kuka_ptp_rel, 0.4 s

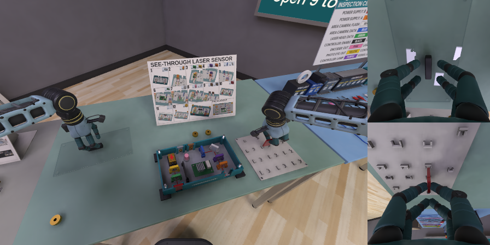R joints 107 56 -125 102 72 -81 33, 497 -375 64, 12 -42 -90, 96 27 0, 0, tips 19 -8 130, 19 9 131, -19 6 130, -19 -4 130. L joints 95 67 -107 93 91 -77 45, 484 381 51, 0 0 -100, -94 -34 0, 32, tips 18 24 131, 19 -24 131, -19 -24 131, -19 24 131. Torso joints 700. Base. Head 0 47. Camera 134 0 550, 68 0 -73, 0 -100 0

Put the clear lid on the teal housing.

R: PTP_REL {A1 4.61, A2 -0.12, A3 3.91, A4 10.25, A5 4.10, A6 -8.84, A7 6.86}
R: GRIP(0.0)
L: GRIP(31.6)
